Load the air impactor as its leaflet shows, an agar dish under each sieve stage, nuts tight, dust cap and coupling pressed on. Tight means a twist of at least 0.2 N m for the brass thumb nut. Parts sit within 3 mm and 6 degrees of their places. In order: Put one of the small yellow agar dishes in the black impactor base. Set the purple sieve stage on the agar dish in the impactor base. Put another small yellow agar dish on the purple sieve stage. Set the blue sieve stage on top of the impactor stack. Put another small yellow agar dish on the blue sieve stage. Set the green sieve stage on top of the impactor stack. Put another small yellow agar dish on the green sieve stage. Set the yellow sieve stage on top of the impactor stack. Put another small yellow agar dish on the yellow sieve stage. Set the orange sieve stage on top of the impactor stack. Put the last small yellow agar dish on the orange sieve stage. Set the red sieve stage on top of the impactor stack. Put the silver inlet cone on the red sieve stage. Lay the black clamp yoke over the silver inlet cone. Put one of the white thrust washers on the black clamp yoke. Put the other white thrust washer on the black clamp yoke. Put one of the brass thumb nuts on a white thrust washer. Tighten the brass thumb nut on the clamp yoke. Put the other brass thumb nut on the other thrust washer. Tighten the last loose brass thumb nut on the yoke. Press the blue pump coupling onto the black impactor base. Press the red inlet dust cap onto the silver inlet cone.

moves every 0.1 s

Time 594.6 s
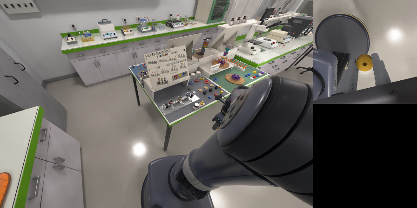C549 R580624321500600500585500552026e533523265 E494549

B503560422
B503561421
B503562419
B504563418
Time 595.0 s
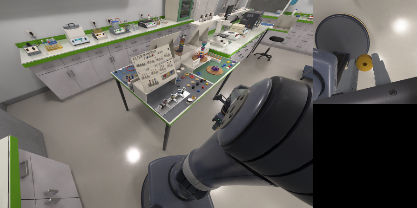C549 R580624321500600500585500552026e533523265 E494549

B504563417
B504564415
B503564416
B503564416
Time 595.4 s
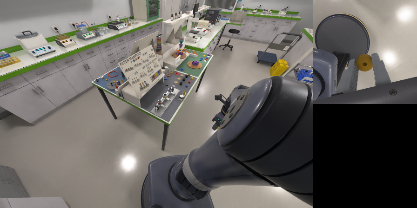C549 R580624321500600500585500552026e536523265 E494549

B503562418
B503561420
B503560422
B503557426
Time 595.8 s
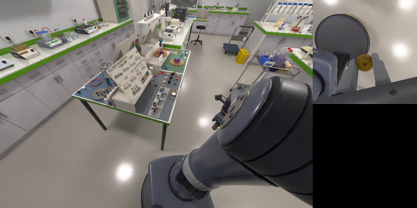C549 R580624321500600500585500552026e536523265 E494549

B502553430
B502551433
B502547438
B501544443
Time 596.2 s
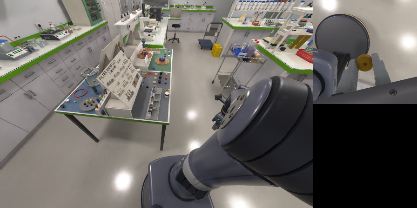C549 R580624321500600500585500552026e536523265 E494549

B501539449
B501535454
B501530460
B500525467
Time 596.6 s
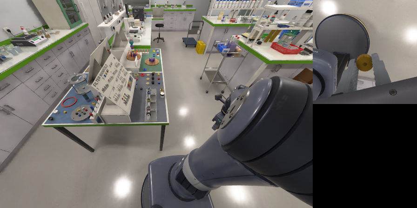C549 R580624321500600500585500552026e535523265 E494549

B500520474
B500516480
B500511486
B500505493
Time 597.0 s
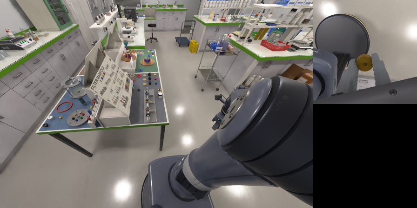C549 R580624321500600500585500552026e534523265 E494549

B500502498
B500505500
B500510501
B500514501
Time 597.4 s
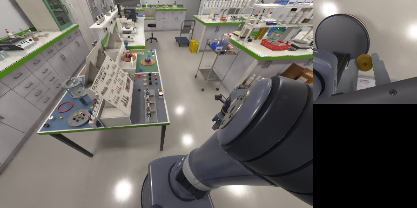C549 R580624321500600500585500552026e534523265 E494549

B500519500
B500524500
B500528500
B500533500
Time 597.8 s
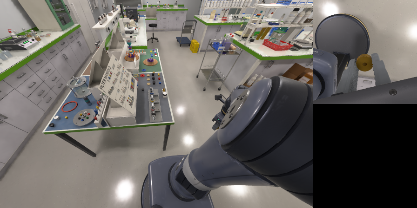C549 R580624321500600500585500552026e535523265 E494549

B500537500
B500541500
B500545500
B500548500
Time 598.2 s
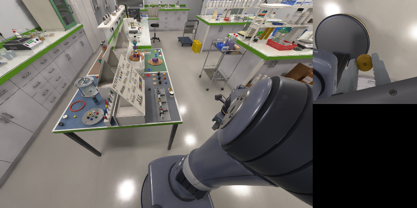C549 R580624321500600500585500552026e536523265 E494549

B500552500
B500556500
B500558500
B500560500
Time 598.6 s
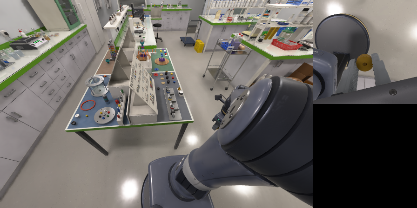C549 R580624321500600500585500552026e536523265 E494549

B500564500
B500567500
B500569500
B500571500
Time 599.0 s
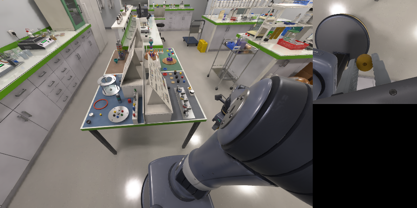C549 R580624321500600500585500552026e537523265 E494549

B500571500
B500573500
B500574500
B500575500
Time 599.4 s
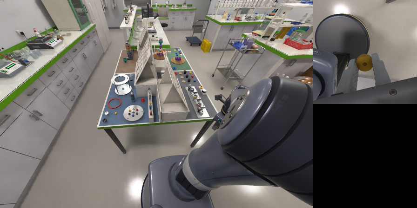C549 R580624321500600500585500552026e537523265 E494549

B500574500
B500574500
B500575500
B500574500
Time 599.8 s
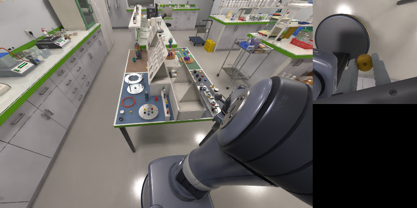C549 R580624321500600500585500552026e537523265 E494549

B500574500
B500573500
B500572500
B500571500
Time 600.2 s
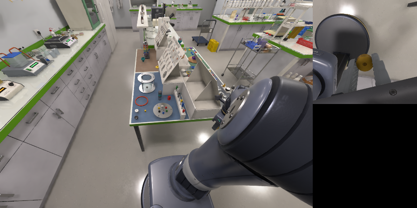C549 R580624321500600500585500552026e533523265 E494549

B500569500
B500565500
B500562500
B500561500
